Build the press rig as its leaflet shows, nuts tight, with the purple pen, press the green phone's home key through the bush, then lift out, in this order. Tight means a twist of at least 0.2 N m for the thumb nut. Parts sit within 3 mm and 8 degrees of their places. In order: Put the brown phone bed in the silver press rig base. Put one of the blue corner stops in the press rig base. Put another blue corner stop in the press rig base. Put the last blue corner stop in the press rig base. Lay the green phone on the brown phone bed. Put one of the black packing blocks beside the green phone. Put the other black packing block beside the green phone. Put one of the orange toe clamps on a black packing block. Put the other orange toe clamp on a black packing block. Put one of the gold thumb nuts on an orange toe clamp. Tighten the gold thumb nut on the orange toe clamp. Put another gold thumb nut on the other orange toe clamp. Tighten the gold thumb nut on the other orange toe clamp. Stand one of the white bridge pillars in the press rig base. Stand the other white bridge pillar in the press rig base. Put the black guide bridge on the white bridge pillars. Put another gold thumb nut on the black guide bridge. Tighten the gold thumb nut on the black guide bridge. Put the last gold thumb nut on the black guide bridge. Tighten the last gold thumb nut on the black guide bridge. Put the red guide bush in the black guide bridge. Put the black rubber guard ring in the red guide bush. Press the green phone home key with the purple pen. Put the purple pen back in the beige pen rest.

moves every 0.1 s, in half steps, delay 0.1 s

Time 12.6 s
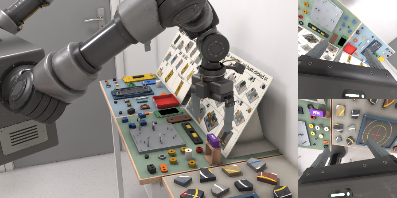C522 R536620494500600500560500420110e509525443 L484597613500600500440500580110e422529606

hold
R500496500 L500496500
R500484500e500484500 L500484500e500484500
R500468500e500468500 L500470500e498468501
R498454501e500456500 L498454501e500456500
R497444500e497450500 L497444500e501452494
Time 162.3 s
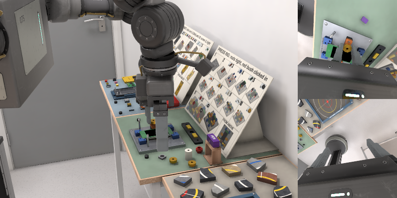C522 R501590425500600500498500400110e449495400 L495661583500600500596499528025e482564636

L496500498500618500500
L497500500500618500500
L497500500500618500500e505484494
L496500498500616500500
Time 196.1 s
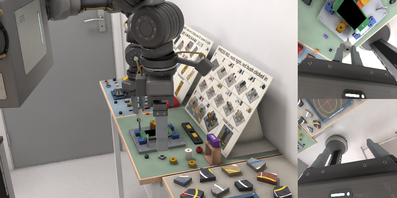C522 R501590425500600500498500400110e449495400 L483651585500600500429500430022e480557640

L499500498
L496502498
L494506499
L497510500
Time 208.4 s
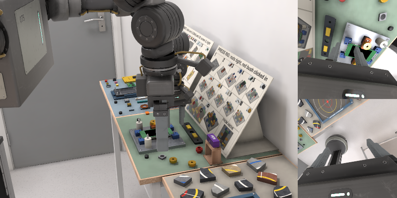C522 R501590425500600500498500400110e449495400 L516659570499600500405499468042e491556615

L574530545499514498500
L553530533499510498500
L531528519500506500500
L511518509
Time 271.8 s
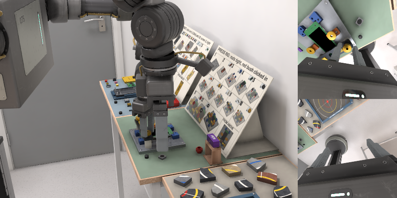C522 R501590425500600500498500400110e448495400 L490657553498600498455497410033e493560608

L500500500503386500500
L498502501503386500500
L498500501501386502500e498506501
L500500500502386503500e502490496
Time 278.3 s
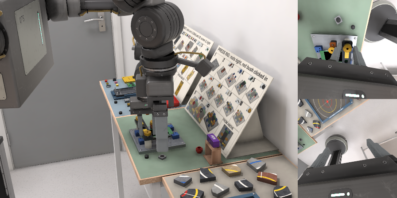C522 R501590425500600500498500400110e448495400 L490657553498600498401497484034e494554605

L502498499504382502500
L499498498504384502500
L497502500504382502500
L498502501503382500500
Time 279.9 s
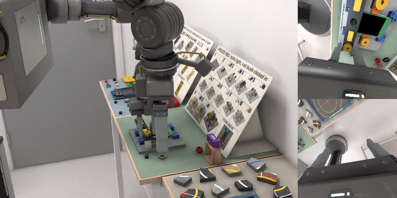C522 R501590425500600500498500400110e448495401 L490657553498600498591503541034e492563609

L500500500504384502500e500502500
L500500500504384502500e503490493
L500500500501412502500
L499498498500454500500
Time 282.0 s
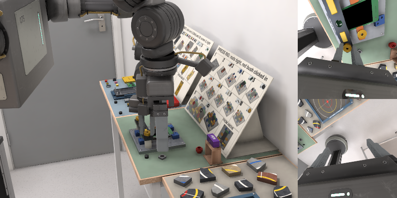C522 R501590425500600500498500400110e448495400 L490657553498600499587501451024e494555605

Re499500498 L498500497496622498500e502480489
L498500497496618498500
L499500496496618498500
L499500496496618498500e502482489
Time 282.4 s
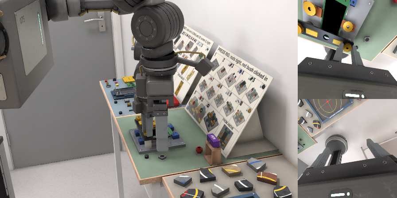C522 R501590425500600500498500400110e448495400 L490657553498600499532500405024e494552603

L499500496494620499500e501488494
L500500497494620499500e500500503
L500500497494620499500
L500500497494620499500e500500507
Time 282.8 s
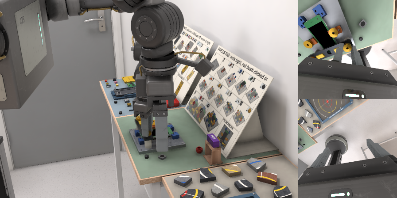C522 R501590425500600500498500400110e448495400 L490657553497600500444498417024e495549601

L500500497494620499500e500502507
L500500497494618499500
L499500498494616499500e500498503
L499500498494616499500e499506508
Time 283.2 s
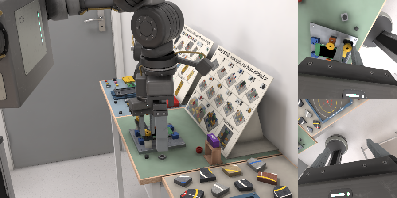C522 R501590425500600500498500400110e449495400 L490657553498600499403498476024e495549601

L499500498494618499500
L499500498497618500500e501506504
L498500497496618498500
L498500497496618498500
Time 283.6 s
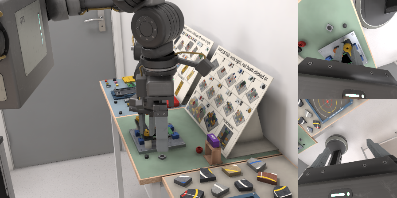C522 R501590425500600500498500400110e448495400 L490657553497600499422499563024e495550602

L499500498496618498500
L499500498497590500500
L499500498497544500500
hold
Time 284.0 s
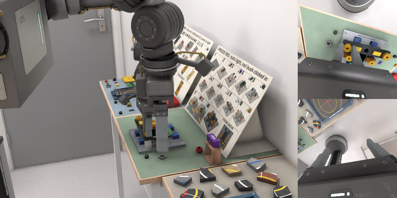C522 R501590425500600500498500400110e448495400 L490657553497600499481500598024e495547600

hold
L499500498497500500514
L499500498497500500510
hold
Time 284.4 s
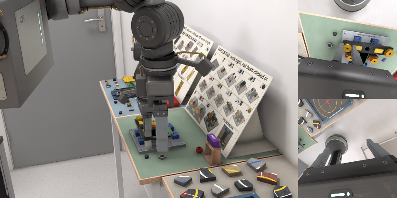C522 R501590425500600500498500400110e448495400 L490657553497600499483501599027e495547600

hold
L500500500500498500500
L500500500500470500500
L500500500501428502500
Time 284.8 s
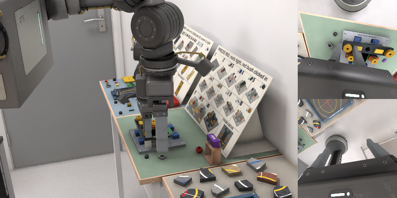C522 R501590425500600500498500400110e448495400 L490657553497600498481501598034e495547600

L500500500504396502500
L500500500504382502500
L500500500503384500500
L500500500503382500500
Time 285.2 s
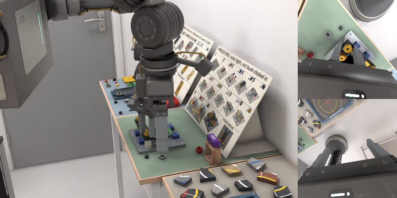C522 R501590425500600500498500400110e448495400 L490657553497600498421499562034e494551602

L499500498504384502500e499516508
L499500498502382503500
L498500501502382503500
L498500501503382500500e497518510
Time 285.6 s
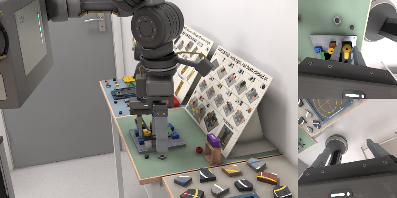C522 R501590425500600500498500400110e448495400 L490657552497600498403496475034e494556606

L500500500503382500500
L500500500504384502500
L500500500504382502500
L498500501504384502500e498514504
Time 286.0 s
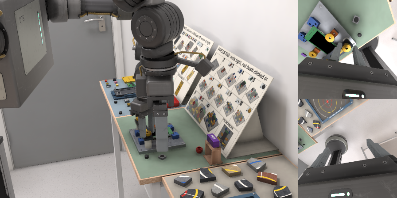C522 R501590425500600500498500400110e449495400 L490657552497600498444497417034e493559607

L498500501503382500500
L500500500503384500500
L500500500502382503500
L500500500502384503500e500502500
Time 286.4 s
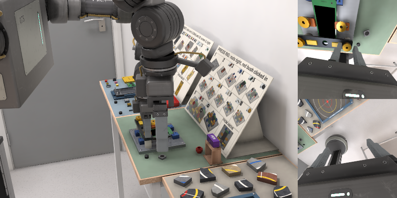C522 R501590425500600500498500400110e448495400 L490657552498600498533499406034e492564609

L498500501504384502500e502492496
L497500500504382502500
L499498498504384502500e498510504
L500500500504380502500e502494499
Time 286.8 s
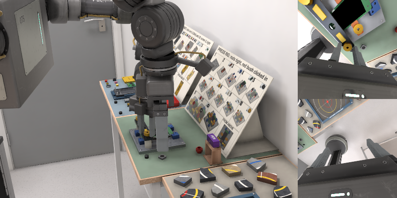C522 R501590425500600500498500400110e448495400 L490657552497600498591502459034e492564609

L501500502503382500500e502490496
L500500500503382500500
L499500498502382503500e498510504
L497500500502382503500e502492499
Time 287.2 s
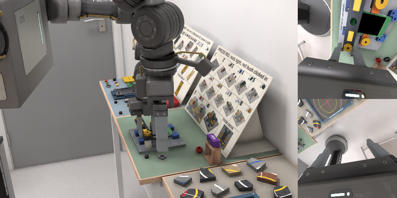C522 R501590425500600500498500400110e448495400 L490657552498600499592503540034e492564609

L498500501502384503500
L500498500503384500500e500502503
L500500500503410500500
L500500500501456502500
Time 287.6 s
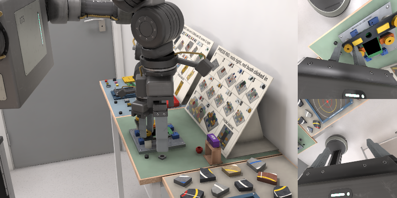C522 R501590425500600500498500400110e448495400 L490657552498600498544502590034e492564609

hold
L500500500500500500466
hold
hold
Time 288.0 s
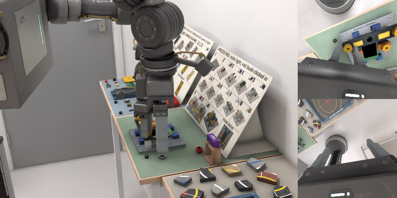C522 R501590425500600500498500400110e448495400 L490657552497600499534502594033e492564609

hold
hold
L498498494497528500500
L498498494497572500500
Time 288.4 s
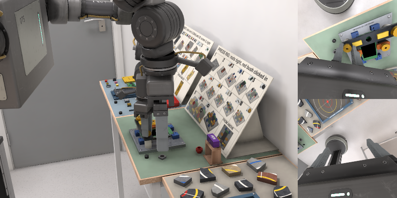C522 R501590425500600500498500400110e448495400 L490657553498600499535502594024e492564609

L498498494496606498500e504482495
L498498494494618499500
L498498494494618499500
L498498494496620501500e504478495
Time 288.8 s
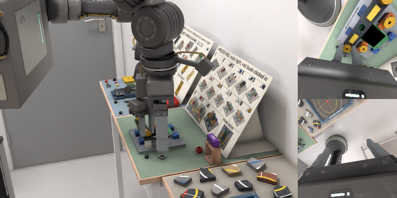C522 R501590425500600500498500400110e448495400 L490657553498600499587502549024e493562608

L498498494494620499500
L495498494494620499500
L495498494494620499500
L496498495497622500500e503478488
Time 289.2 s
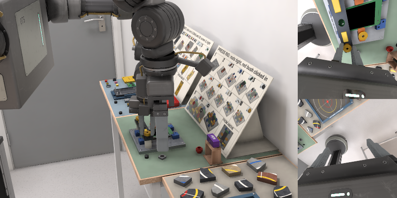C522 R501590425500600500498500400110e448495400 L490657553498600499591501459024e494557606

L496498495497618500500
L496498495496620498500
L496498495494620499500e502480489
L496498495494620499500
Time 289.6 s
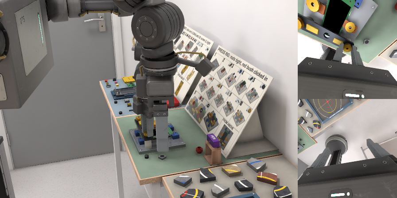C522 R501590425500600500498500400110e448495400 L490657553498600499532500405024e494553604

L496498495494620499500
L495498496494618499500
L495498496494620499500
L496498495494618499500e500496500
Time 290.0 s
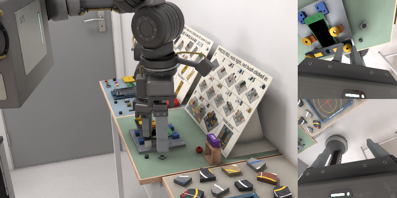C522 R501590425500600500498500400110e448495400 L490657553498600499461498408024e495551602

L496498495494618499500
L496498495494620499500
L496498495494622499500e500502503
L496498495496618501500
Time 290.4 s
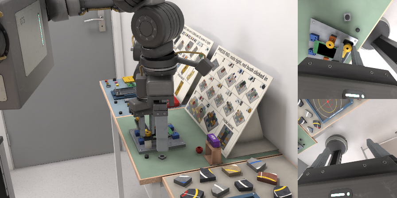C522 R501590425500600500498500400110e448495400 L490657553498600499406498465024e495549601

L496498495496620501500
L495498496494618499500e499504506
L495498496494618499500
L495498496494620499500
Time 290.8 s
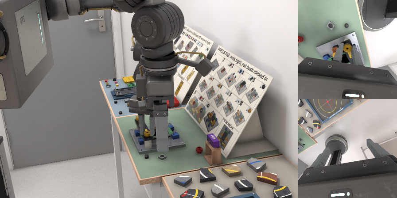C522 R501590425500600500498500400110e448495400 L490657553498600499411499545024e495549601

L495498496497620500500
L495498496496620498500
L495498496497590500500
L495498496497546500500
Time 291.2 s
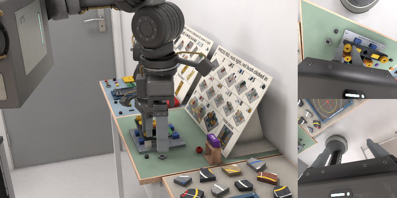C522 R501590425500600500498500400110e448495400 L490657553498600499476500597024e495546599

L495498496498514501500
hold
hold
L499498498500500500500
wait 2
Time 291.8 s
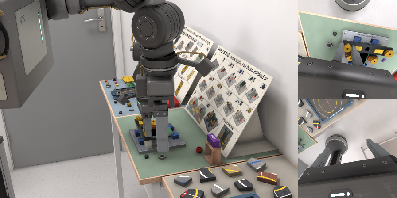C522 R501590425500600500498500400110e448495400 L490657553498600499482500598024e495546599

hold
L500500500
hold
hold
hold
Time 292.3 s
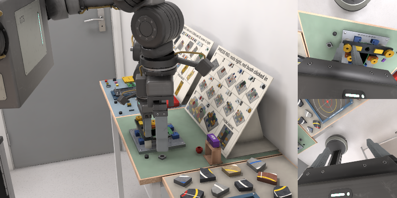C522 R501590425500600500498500400110e448495400 L490657553498600499482500598024e495546599

L500500500500500500514
L500500500500500500510
hold
hold
L500500500500498500500
